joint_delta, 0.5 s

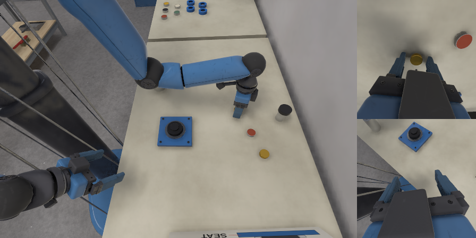R joints -29 -30 132 38 -78 -58, 237 24 127, 4 70 -71, 100 -5 0, 94. L joints 42 13 84 0 -96 -22, 401 510 15, 0 0 -100, 34 -94 0, 57. Torso joints 762. Base. Camera 540 35 634, -40 39 -83, 76 64 -7

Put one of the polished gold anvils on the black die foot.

L500501498500501500488 B500500500
